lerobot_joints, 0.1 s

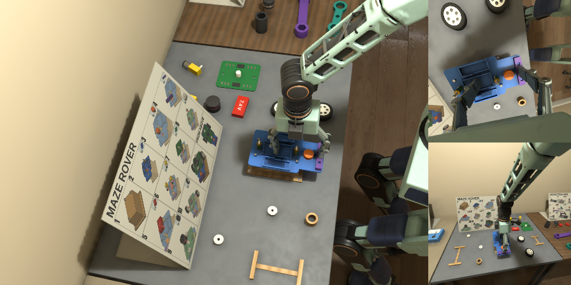R joints -19 17 4 124 0 44 101, 358 143 83, -9 -2 -100, -97 -21 9, 104. Torso joints 305. Base. Camera 218 757 1140, 28 -44 -85, -90 -42 -8
{"j1.pos": -19.2, "j2.pos": 17.3, "j3.pos": 4.2, "j4.pos": 124.3, "j5.pos": -0.4, "j6.pos": 43.6, "j7.pos": 101.2, "grip.pos": 75, "t1.pos": 304.8, "forward.pos": 0.0, "left.pos": 0.0, "turn_left.pos": 0.0}

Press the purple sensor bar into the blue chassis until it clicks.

{"j1.pos": -19.3, "j2.pos": 18.4, "j3.pos": 4.1, "j4.pos": 125.0, "j5.pos": -0.6, "j6.pos": 41.7, "j7.pos": 101.4, "grip.pos": 72, "t1.pos": 303.6, "forward.pos": 0.0, "left.pos": 0.0, "turn_left.pos": 0.0}
